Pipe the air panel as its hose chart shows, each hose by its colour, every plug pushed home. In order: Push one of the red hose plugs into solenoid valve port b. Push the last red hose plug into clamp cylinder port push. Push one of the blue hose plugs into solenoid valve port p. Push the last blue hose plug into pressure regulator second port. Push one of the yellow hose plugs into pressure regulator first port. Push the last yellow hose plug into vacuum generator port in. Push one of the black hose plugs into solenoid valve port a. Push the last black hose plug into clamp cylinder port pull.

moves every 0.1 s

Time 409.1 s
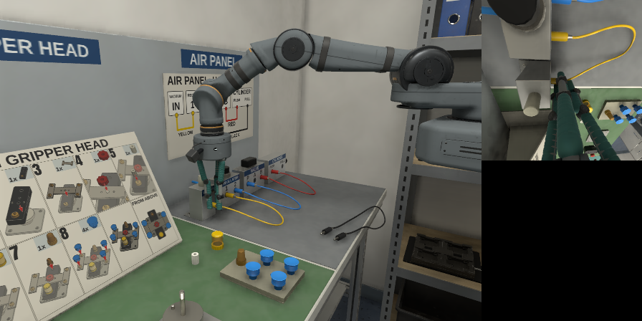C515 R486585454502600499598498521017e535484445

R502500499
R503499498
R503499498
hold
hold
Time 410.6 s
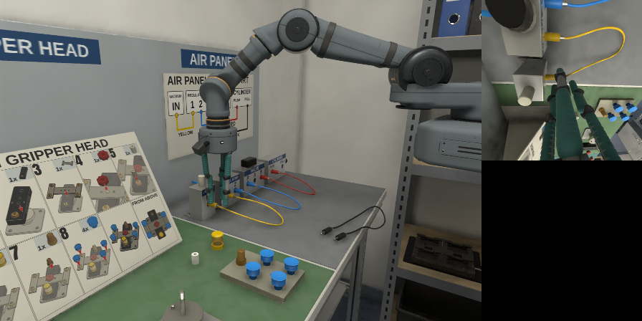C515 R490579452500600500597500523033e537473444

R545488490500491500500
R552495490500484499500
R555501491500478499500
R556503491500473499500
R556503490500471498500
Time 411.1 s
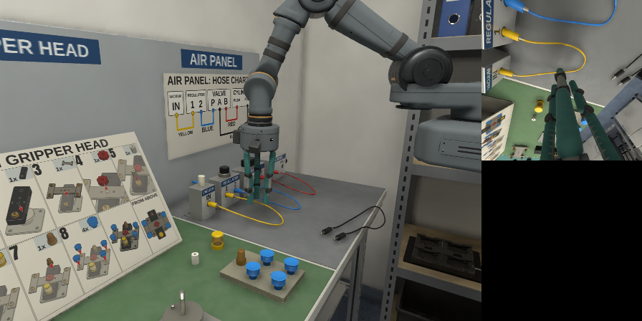C515 R518578447498600500582501557033e547453441

R557503490500470498500
R556503490500470498500
R556503491500470498500
R546502492500476499500
R528501495500487499500
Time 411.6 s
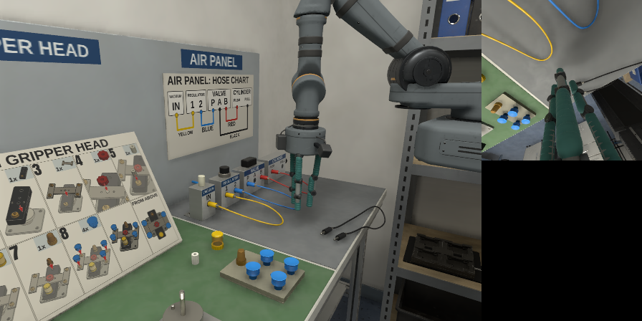C515 R545579441498600500544501590033e553446440

R516501498500494498500
R511502498500496498500
R510501498500496499500
R510501498500496500500
R511501499500495500500e500500499
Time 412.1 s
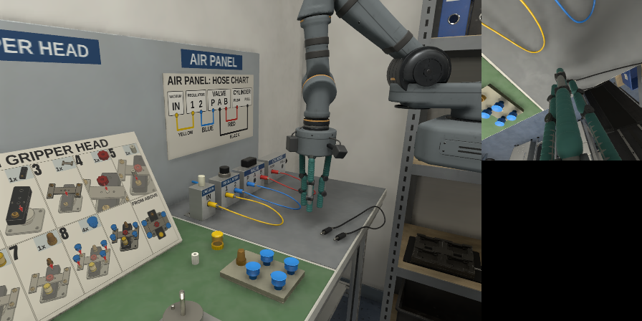C515 R551579440499600500537500593033e553446440

R512501498500495499500e502501499
R512500498500496499500e510500499
R514500498500496500500e519500495
R519500497499494500500e523501494
R518500496499494500500e519500495
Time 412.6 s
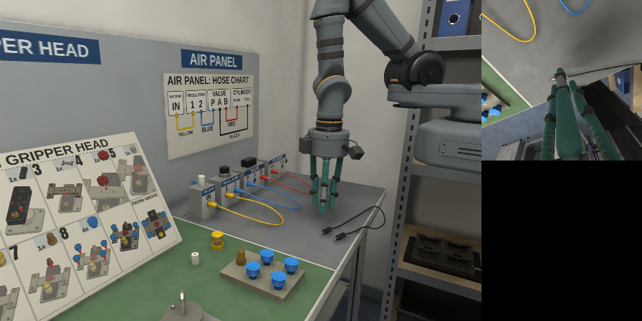C515 R558579439500600501529499596033e559447438

R509500498e510500496
Re503500497
Re501500498
Re501500497
Re504500504
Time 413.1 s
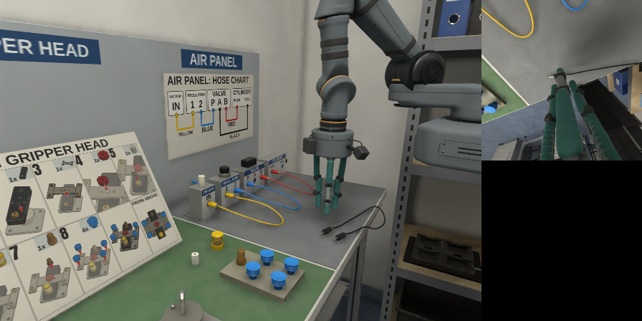C515 R560580438500600501526500596033e562447438

hold
R503505499
R507516493500501500500
R509525490500502500500
R507528493
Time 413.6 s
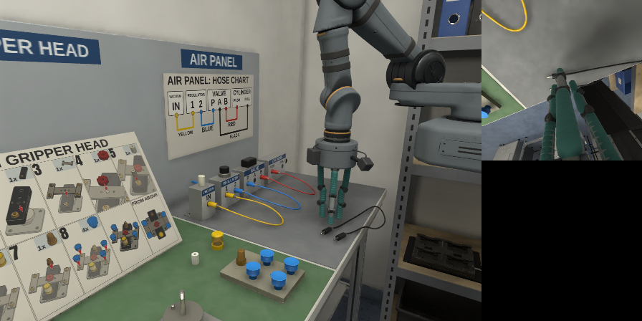C515 R563587435500600500528500596033e559453434

R504525497500501500500
R502518500
R500511500
R500505500
R500502500500500500467
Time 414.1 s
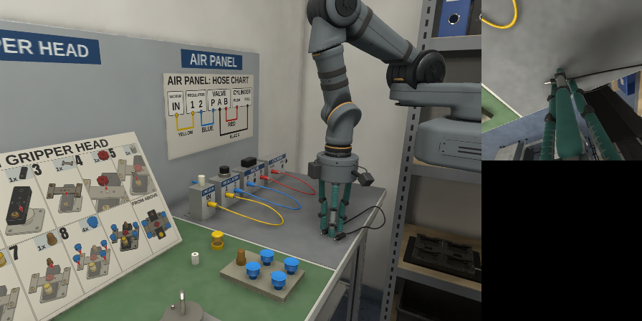C515 R564594435500600500529500596033e554462432

Re524496510
Re524496510
Re525496510
hold
hold
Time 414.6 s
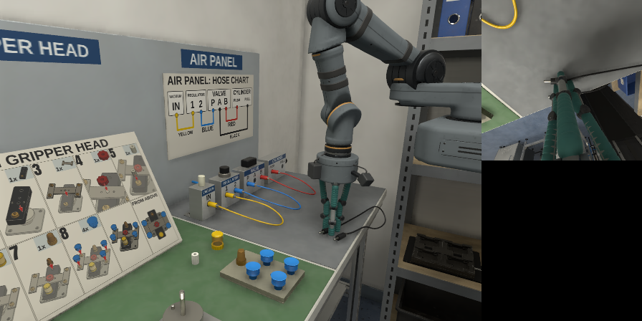C515 R564595435500600500529500596018e554463432

hold
hold
R500496500
R499487500
R498477503500502500500
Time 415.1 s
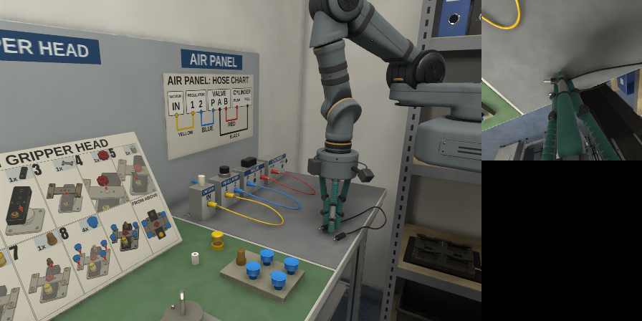C515 R563591435500600500529500596017e555460432

R495467509500507500500
R490467520500513500500
R483478534500517500500
R477491543500520500500e539499553
R476498547500523500500
